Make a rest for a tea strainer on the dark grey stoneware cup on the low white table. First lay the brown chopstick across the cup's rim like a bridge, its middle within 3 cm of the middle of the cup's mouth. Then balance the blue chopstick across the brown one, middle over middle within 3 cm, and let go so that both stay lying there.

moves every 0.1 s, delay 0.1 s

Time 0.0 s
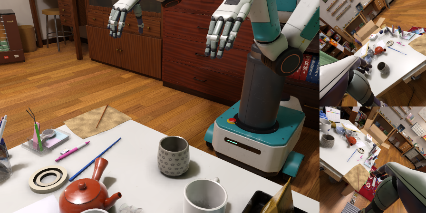C526 R475546485499600500437500422093t515490622i521603619m504605623r487605619l472601598e511521581 L539543422500600499562500578093t515510622i521397619m504395623r487394619l472398598e599560461

hold
R500502500 L500503500e501503496
R500509500e502513497 L500510500e501510496
R500517500e504523496 L500517500e499517499
R500523500501500499500e505528495 L500523500501500499500e499521503
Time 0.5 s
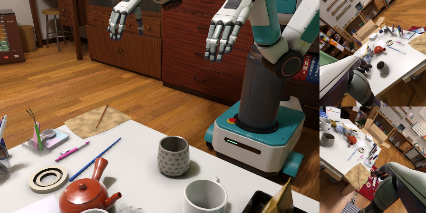C526 R475550485499600500437500422093t515490622i521603619m504605623r487605619l472601598e511524581 L539546422501600499562500578093t515510622i521397619m504395623r487394619l472398598e600562460

R500527500e506530494 L500525500e501521505
R500528500501500499500e504526495 L500523500e502521505
R500527500502500498500e500520497 L501520500e499521503
R500527500503500498500e498517498 L500519500e498521502
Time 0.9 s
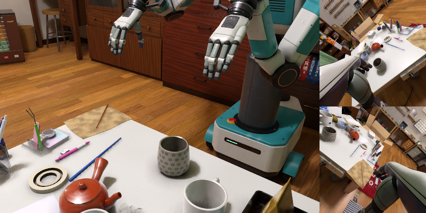C526 R475562485501600502437503422093t515490622i521603619m504605623r487605619l472601598e514536578 L539557422501600500562499578093t515510622i521397619m504395623r487394619l472398598e600572462

R500527500503500498500e498517498 L500521500501500500500e499520501
R500527500502500498500e498516498 L500524500502500499500e500520501
R500526500502500498500e498516498 L500527500502500498500e500520501
R500521501502500499500e497516498 L500522500502500498500e496520500
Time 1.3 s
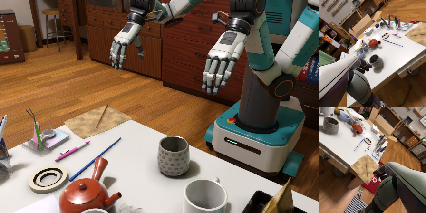C526 R475576485505600507438508422093t515490622i521603619m504605623r487605619l472601598e513545577 L539569422503600503562496578093t515510622i521397619m504395623r487394619l472398598e600583463

R501510500502500499500e497511498 L500511500e493514498
R501502500e497504499
R500499500500500500500e499499500
hold
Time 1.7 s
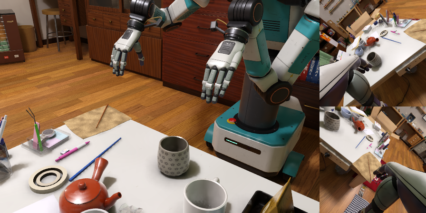C526 R475578486506599508438510422093t515490622i521603619m504605623r487605619l472601598e512548577 L539572422504600503562495578093t515510622i521397619m504395623r487394619l472398598e598587462

hold
hold
Rm500498500
Ri498500500m500480500r500490503l500497501
Ri496500500m500457492r500466500l501481506
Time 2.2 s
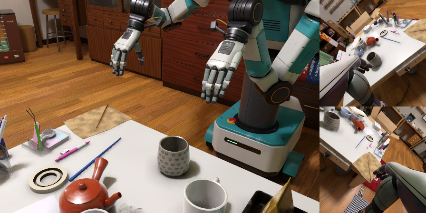C526 R475579486506600508438510422093t515490622i521603619m504604623r487605620l472601598e512548577 L539572422504600504562495578093t515510622i521397619m504395623r487394619l472398598e598587463

Ri495500499m502441473r502439482l505453501
Rm502455468r503442465l509439479
Rm502477477r505462460l509453470
Rm501493490r503486474l507478475
